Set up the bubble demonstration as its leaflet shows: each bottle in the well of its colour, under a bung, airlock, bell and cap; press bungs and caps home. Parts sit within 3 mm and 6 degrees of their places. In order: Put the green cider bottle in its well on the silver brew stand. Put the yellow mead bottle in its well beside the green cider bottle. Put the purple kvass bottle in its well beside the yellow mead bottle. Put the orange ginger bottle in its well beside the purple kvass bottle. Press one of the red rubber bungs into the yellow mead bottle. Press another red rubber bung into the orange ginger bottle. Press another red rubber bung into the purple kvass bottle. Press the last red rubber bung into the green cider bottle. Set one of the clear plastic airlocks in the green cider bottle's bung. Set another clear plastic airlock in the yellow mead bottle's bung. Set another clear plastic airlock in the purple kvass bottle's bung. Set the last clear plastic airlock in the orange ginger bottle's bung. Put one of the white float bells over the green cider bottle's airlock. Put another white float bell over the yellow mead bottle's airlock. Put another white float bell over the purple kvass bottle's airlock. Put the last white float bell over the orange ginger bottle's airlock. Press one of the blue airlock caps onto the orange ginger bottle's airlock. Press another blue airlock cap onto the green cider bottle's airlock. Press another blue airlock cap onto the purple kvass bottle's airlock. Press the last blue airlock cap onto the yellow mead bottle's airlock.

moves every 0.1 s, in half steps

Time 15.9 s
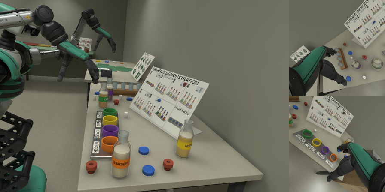C517 R444542416500600500593500536096t515488623i521606624m504606625r487607622l472604602e361521354 L440525549500600500407500464096t515512623i521394624m504394625r487393622l472396602e370538575

hold
hold
Li501500500r500511501l500502501
Li502500500m501500500r500542494l502524507
Li502500500m502500500r502563467l506554496
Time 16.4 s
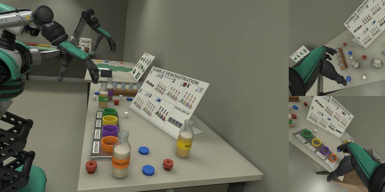C517 R444542416500600500593500536096t515488623i521606624m504606625r487607622l472604602e361521354 L440525549500600500407500464096t515512623i523395624m505394625r487426619l473413608e370538575

Lr503549448l507560468
Ll504536455
Ll501509466
Lr500500496l500499488
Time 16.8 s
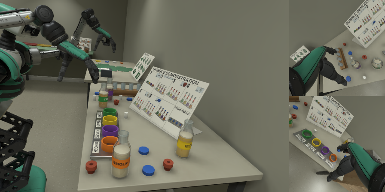C517 R444542416500600500593500536096t515488623i521606624m504606625r487607622l472604602e361521354 L440525549500600500407500464096t515512623i523394624m506394625r490461571l478462565e370538575

Lr500499495l501500495
Ll501499497
Ri501500500r500489501l500498501 Ll500499497
Ri502500500m501500500r500458494l502476507
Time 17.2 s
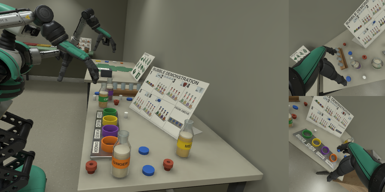C517 R444542416500600500593500536096t515488623i521606624m504606625r487604622l472604603e361521354 L440525549500600500407500464096t515512623i523394624m506394625r490460566l479461560e370538575

Rm502500500r502437467l506446496
Rr503452448l507440467
Ri501500500l505464455
Rl501491467
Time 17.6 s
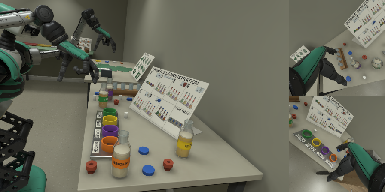C517 R444542416500600500593500536096t515488623i523605624m506606625r490540572l479537569e361521354 L440525549500600500407500464096t515512623i523394624m506394625r490460566l478461560e370538575

Rl500501486
Rr500500498l500501496 Li500502501
Rr500500496l500501497 L502506484500502500500t500494501i500509501m500506500e500496500
L510516459500506500500t500489501i500514501m500512500e498488500
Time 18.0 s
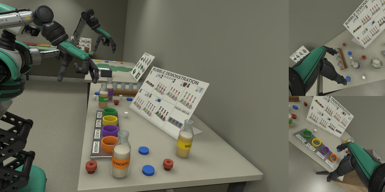C517 R444542416500600500593500536096t515488623i524605624m506606625r490540568l478539560e361521354 L441526547500600500406500465094t515508624i523402626m506398625r490460566l478461560e370538575

L515538438500508500500t500489501i501512500m500512500e496488501
L519562426500510500500t500488500i501510500m500512500e491494507
L520582422500512500500t500488500i500511500m500512500e495500505
L522590420498512500500t500488500i500510500m500512500e507516497
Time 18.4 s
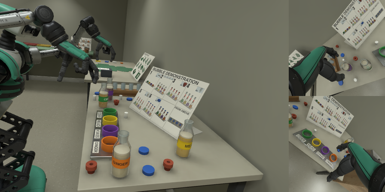C517 R444542416500600500593500536096t515488623i524605624m506606625r490540567l478539560e361521354 L444537534500600501404500470066t515495624i524415626m506412625r490460566l478461560e369536575

L522592422498512500500t500495500i500504500m500505500e518532488
L521594426498512500500t500496500i500502500m500504500e523540483
L518588436500510500500i500502500m500502500
L515576452500508498500t500489499i499507499m500506499r500500498l500500498
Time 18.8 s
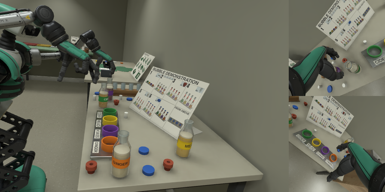C517 R444542416500600500593500536096t515488623i524605624m506606625r490540567l478539560e361521354 L449558518499600501402500479051t515487624i524421626m506420625r490460566l478461559e373543572

R498498500 L509554469t500499500i500501500m500501500r499500500l501500500
L502528486t500501500i500498500r500500501
Ll500500501
hold
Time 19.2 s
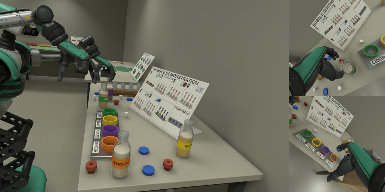C517 R444542416500600500593500536096t515488623i524605624m506606625r490540567l478539560e361521354 L449563515500600501402500480050t515486624i524421625m506421625r490460566l478461560e374547571

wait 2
L500502500
L498516500
L496532497t500497500i500503500m500503500
L496540497500500502500t500494500i500505500m500505500
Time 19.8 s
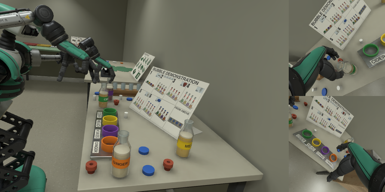C517 R444542416500600500593500536096t515488623i524605624m506606625r490540567l478539560e361521354 L449567515500600501402500480049t515485624i524421625m506421625r490460566l478461560e374549572

L498536500i500505500m500505500
L500522500t500496500i500505500m501505500
L500510500t500496500i500505500m501505500
Li500505500m500505500
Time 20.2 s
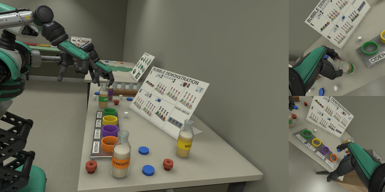C517 R444542416500600500593500536096t515488623i524605624m506606625r490540567l478539560e361521354 L449572515499600500402499480036t515479624i524428625m507428625r490460566l478461560e373551572

Lt500496500i500505500m500505500
Lt500496500i500505500m500505500
Lt500496500i500503500m500502500
Lt500493499i500504499m500504499r500500499
Lt502478494i499510497m499510496r500500497l501500498
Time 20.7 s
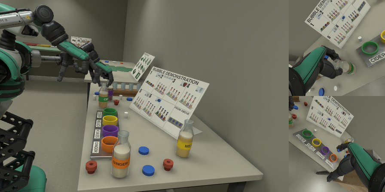C517 R444542416500600500593500536096t515488623i524605624m506606625r490540567l478539560e361521354 L449572515499600500402499480028t515476625i524433626m507433626r490460566l478461560e373551572

Lt503465486i498517494m499517492
L498498500t504463484i497519493m499518491r500500497l501500497
L498490500t504462484i497521493m499520492r500500497
L498480500t504463484r500500497l500500498
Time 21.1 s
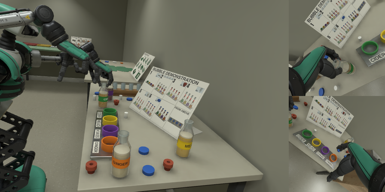C517 R444542416500600500593500536096t515488623i524605624m506606625r490540567l478539560e361521354 L449571515499600500402499480025t515474624i524434625m506433625r490460562l479461556e373551572

L500468500r500500497l500500498
L500464500m500520491r500500497l500500498
L500472500
Lr500499498l500499498
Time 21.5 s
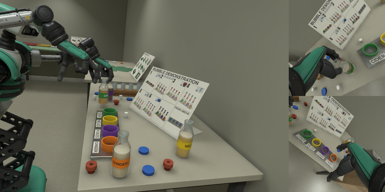C517 R444542416500600500593500536096t515488623i524605624m506606625r490540567l478539560e361521354 L449566515499600500402499480025t515474624i525434625m507433626r491460559l479460554e374549571

hold
hold
L510478473r499499499l500499498e515480480
L524460445e533466452
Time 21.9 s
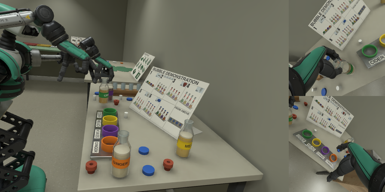C517 R444542416500600500593500536096t515488623i524605624m506606625r490540567l478539560e361521354 L450564512499600500402499480025t515474624i525434625m507433626r490459557l478459552e375548570

L539454417e547462426
L546466404r500499499e550468410
L551476398e545470401
L551484402e537474398
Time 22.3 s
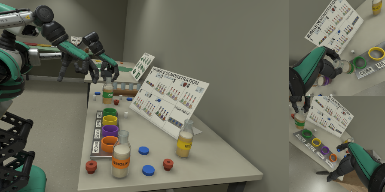C517 R444542416500600500593500536096t515488623i524605624m506606625r490540567l478539560e361521354 L459558495499600500402499480025t515474624i525434625m507433626r490458556l478459551e385540552

L539500417e524480417
L525512437e510480447
L513510466e502478474
L506504489498500498500e499484494
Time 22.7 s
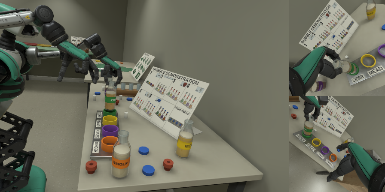C517 R444542416500600500593500536096t515488623i524605624m506606625r490540567l478539560e361521354 L465559482499600501402499480025t515474624i525434625m507433626r490458556l478459551e388536539

L500498500e497488504
hold
hold
hold
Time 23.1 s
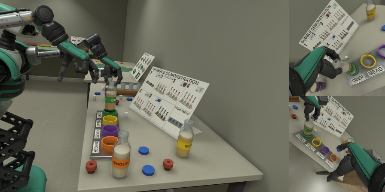C517 R444542416500600500593500536096t515488623i524605624m506606625r490540567l478539560e361521354 L465560481499600500402499480025t515474624i525434625m507433626r490458556l478459551e388535540

L498514498502500498500e500498502
L499530496e497494506
L499538496t505462484r500499499e497490506
L498534498e497488506
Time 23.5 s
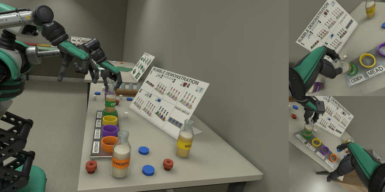C517 R444542416500600500593500536096t515488623i524605624m506606625r490540567l478539560e361521354 L465565481500600501402500480025t515474624i525434625m507433626r490458556l478459551e387534540

L498522500e497494506
L498508502
L498500502
hold
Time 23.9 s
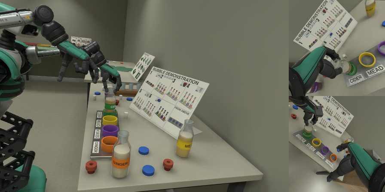C517 R444542416500600500593500536096t515488623i524605624m506606625r490540567l478539560e361521354 L465569481500600501402500480025t515474624i525434625m507433626r490457556l478459551e387533542

hold
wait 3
L498494500t506462483
hold
hold
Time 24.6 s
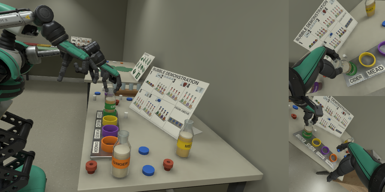C517 R444542416500600500593500536096t515488623i524605624m506606625r490540567l478539560e361521354 L465568481500600501402500480025t516474624i525434625m507434626r490457556l478459551e387533542

hold
Lt502480494i498510497m499510496
L498496500t499500500i500501500m500501500
Lt500501500i500499500m500499500
Lt500501500i500498500m500498500
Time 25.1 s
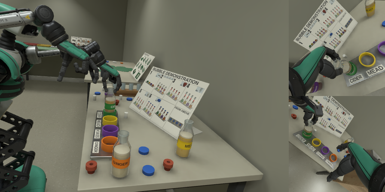C517 R444542416500600500593500536096t515488623i524605624m506606625r490540567l478539560e361521354 L465568481500600501402500480029t516477625i525433626m507432626r490457556l478459551e387533542

Lt500501500i500498500m500498500
L498494502t500502500i500498500m500498500
L497470506500498500500t500506499i499493499m500493499r500501504l500500502
L491446517500496500500t499509500i499489500m500488499r500501503l500501503
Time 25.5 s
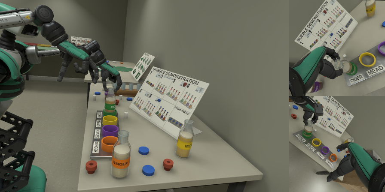C517 R444542416500600500593500536096t515488623i524605624m506606625r490540567l478539560e361521354 L465567481500600501402500480034t516478625i525430626m507429626r490457556l478459551e387532542

L471446546500490500500t499507500i499492500m499492499r500502506l501502506
L450464580500484500500r500501504l500501504e471482573
L439480600500478500500l500500503e461486589
L436490608500476502500r500500502l500500502e454494590
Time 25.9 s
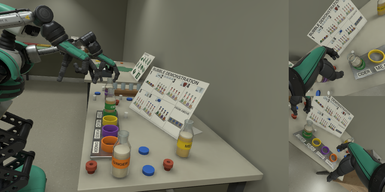C517 R444542416499600500593500536096t515488623i524605624m506606625r490540567l478539560e361521354 L456558495501600501405501470050t515486624i524421626m506420625r490459562l478460557e382528554

L436494606500478502500r500500502e451500586
L435498602500478502500r500500502l500500502e448504579
L435498600500478502500r500500502l501500501e443504574
L433494597500476502500l501500501
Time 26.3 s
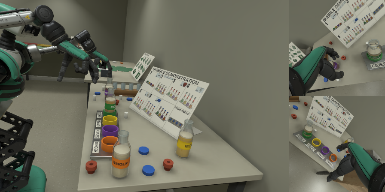C517 R444542416500600500593500536096t515488623i524605624m506606625r490540567l478539560e360521354 L445557513501600500410501457051t515486624i524421626m506420625r490459564l478460559e370529571

L433498599500476502500
L435498602502478502500
L437498602502478502500
L437496600500478502500e422508551
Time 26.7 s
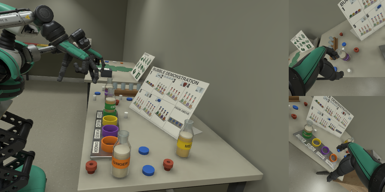C517 R444542416500600500593500536096t515488623i524605624m506606625r490540567l478539560e361521354 L432556533501600500418501443051t515486624i524421626m506420625r490459565l479460559e356531584

L437500600500476502500e418510547
L439506598500478502500e417514540
L447518583500482502500
L460526563500486502500
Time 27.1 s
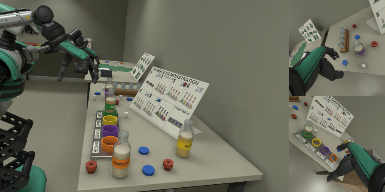C517 R444542416500600500593500536096t515488623i524605624m506606625r490540567l478539560e361521354 L418557555501600500428500430051t515486624i524421626m506420625r490459565l479460559e339534593

L477522535
L492510515502496502500
hold
hold
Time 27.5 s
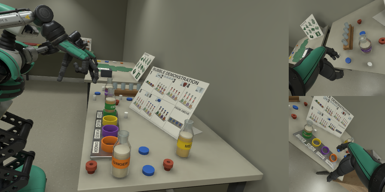C517 R444542416500600500593500536096t515488623i524605624m506606625r490540567l478539560e361521354 L415560560500600500431500427051t515486624i524421626m506420625r490459565l479460559e335537594

hold
hold
B502497499
B507489495
B514477490
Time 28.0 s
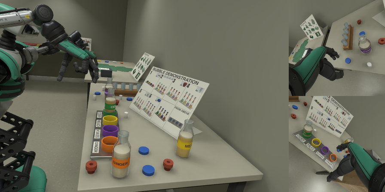C517 R445541415500600500593500536096t515488623i524605624m506606625r490540567l478539560e362521352 L416560559500600500431500428051t515486624i524421626m506420625r490459565l479460559e338536593

L507500495500500500500 B521464485
B527454481
B531448478
B533446476
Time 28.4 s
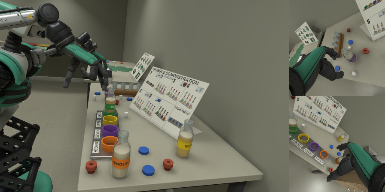C517 R459542395500600500595500531096t515488623i524605624m506606625r490540567l478539560e372521338 L438560540500600500427500431051t515486624i524421626m506420625r490459565l479460559e360537580

B533446476
B531449478
B526456481
L496498500 B520466485
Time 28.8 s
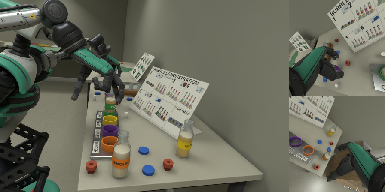C517 R474543371499600501597501525096t515488623i524605624m506606625r490540567l478539560e383521320 L462560518500600500423500436051t515486624i524421626m506420625r490459565l479460559e386537562

B513478491
hold
hold
hold
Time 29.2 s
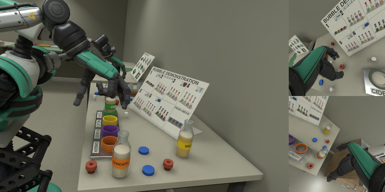C517 R477542365499600500597500524096t515488623i524605624m506606625r490540567l478539560e385521315 L467560511500600500422500437051t515486624i524421626m506420625r490459565l479460559e392536557

hold
hold
hold
hold
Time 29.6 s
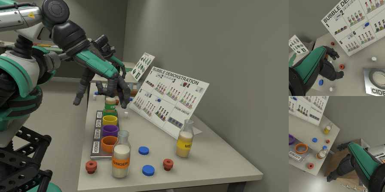C517 R477542365500600500597500523096t515488623i524605624m506606625r490540567l478539560e385521315 L467560511500600500422500437051t515486624i524421626m506420625r490459565l479460559e392537557

hold
hold
hold
hold
